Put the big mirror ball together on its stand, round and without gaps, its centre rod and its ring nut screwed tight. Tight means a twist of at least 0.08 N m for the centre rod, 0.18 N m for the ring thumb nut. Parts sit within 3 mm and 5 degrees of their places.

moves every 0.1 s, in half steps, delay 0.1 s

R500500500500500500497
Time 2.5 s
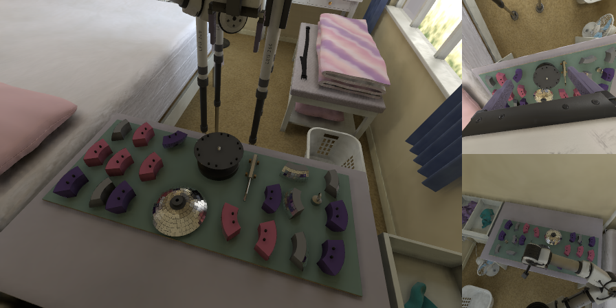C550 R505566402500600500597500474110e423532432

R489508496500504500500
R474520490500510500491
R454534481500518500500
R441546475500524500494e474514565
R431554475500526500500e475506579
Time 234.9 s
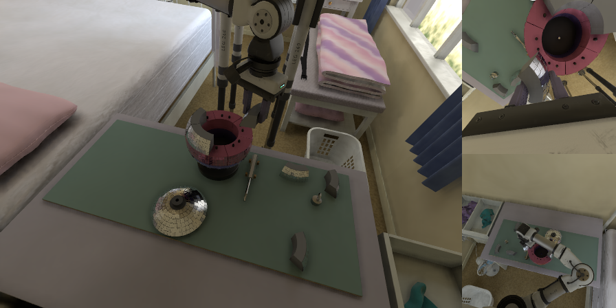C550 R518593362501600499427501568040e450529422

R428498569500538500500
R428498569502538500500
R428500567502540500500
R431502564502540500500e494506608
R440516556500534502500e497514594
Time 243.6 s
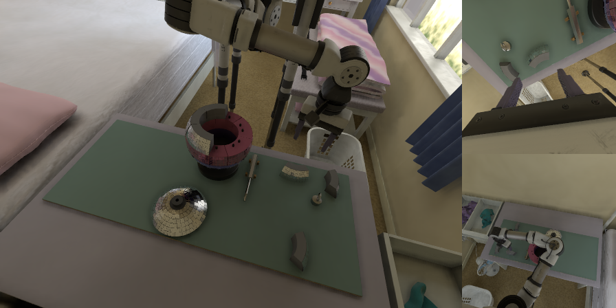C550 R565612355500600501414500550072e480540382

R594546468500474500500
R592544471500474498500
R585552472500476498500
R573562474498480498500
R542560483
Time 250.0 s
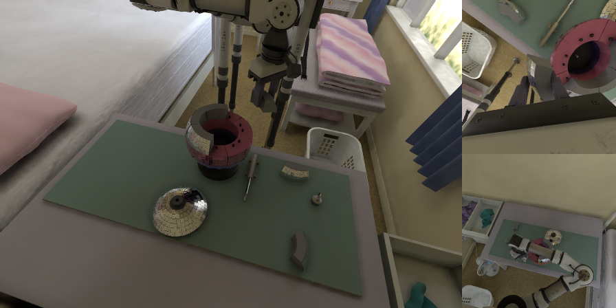C550 R526594379499600501421500439041e448541418

R437540523502478500500
R461548508502488502500
R481540495
R490526487
R487516484500500500500
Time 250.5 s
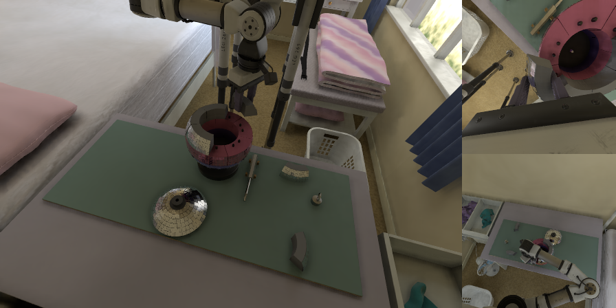C550 R515603382499600502429501429041e442550432

R483508483
R485506482
R488504486
R490506489
R493504493
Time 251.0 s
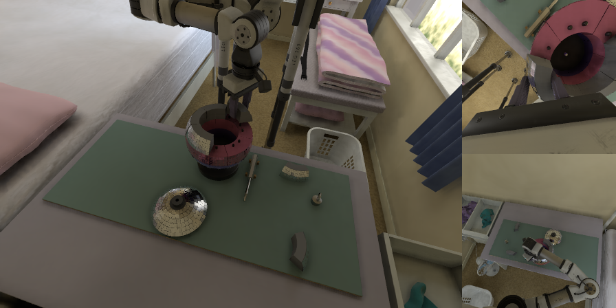C550 R511605378499600502429501429041e441551433

R495504495
R497504496
R500506498
hold
R502504500
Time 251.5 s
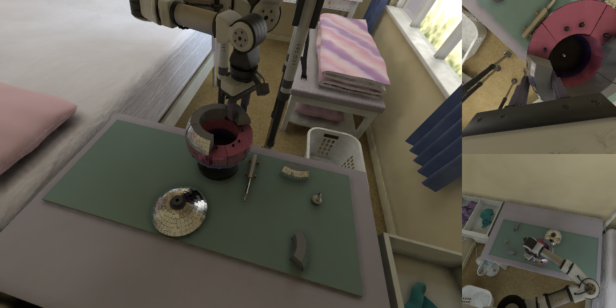C550 R511606377499600502429501429041e441552433

hold
hold
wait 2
R500502500498500498500
hold
R500504500
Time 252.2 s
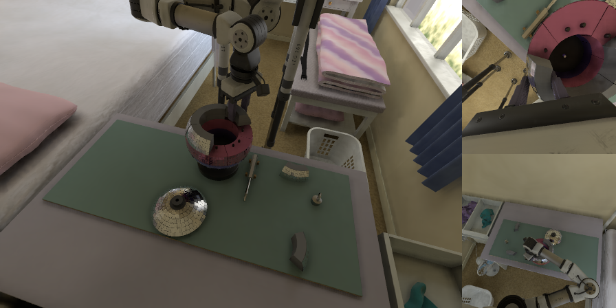C550 R511607377499600502429500429041e441552433

R502504500
R502506500
R500506502
R500506502
R500506500
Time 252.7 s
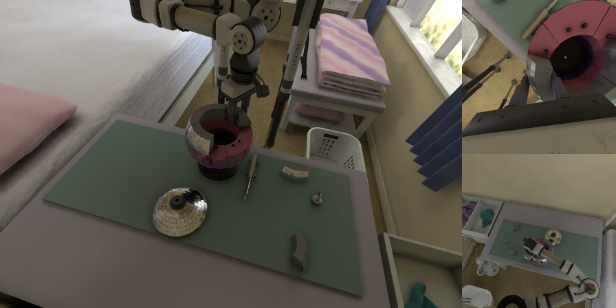C550 R511608377499600501429500429041e441553433

R500506500
R500506500
hold
R500502500
hold
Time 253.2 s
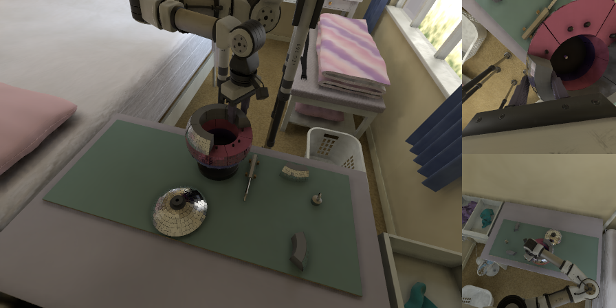C550 R511609377499600501429500429041e441554433

R502502498
R500504498
R500504500
hold
hold
hold
R500500500
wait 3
R500500500500500500527
hold
hold
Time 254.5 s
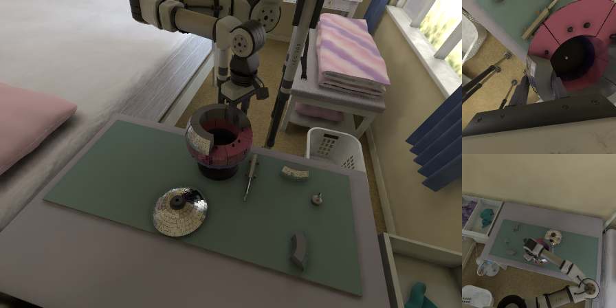C550 R511609377499600501429500429041e441554433

hold
hold
hold
R500498500
R500490500
R500482500
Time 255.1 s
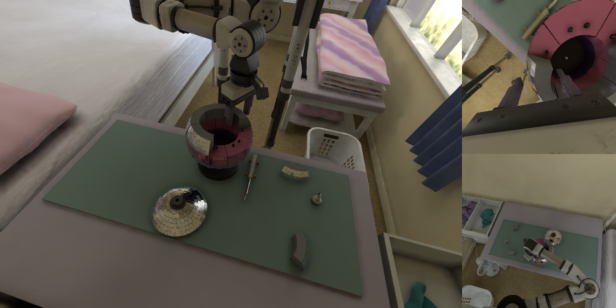C550 R511609377499600501429500429068e441554433

R498472500
R498468500
R500464500
R500464500
R500464500
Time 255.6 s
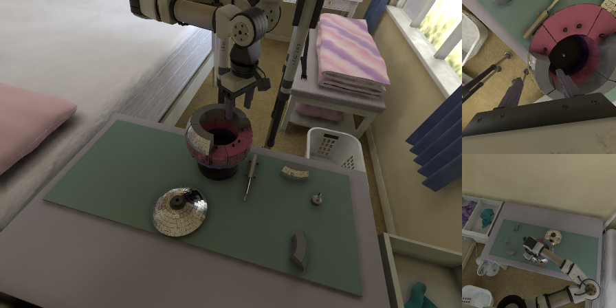C550 R511602377499600501429500429068e441550433

R498470500
hold
hold
hold
R513498478500508500504
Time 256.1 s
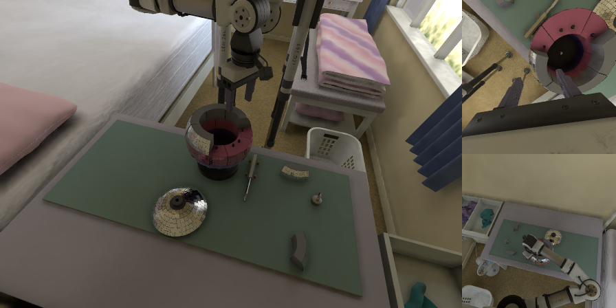C550 R511597377499600501429500429068e442547434

R527496453500518500500
R541496426500528500500
R547496413498534500503
R549494405498538500500
R551494404498538500500
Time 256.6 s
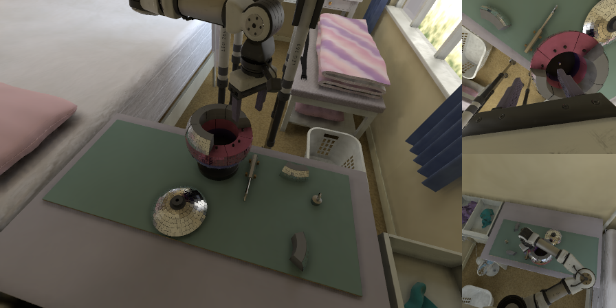C550 R518596365500600501418500442072e447544420

R551498402498538500500
R549506405498536500500
R548522407498534500500e556512424
R548538411498530500504
R550548413498528500500
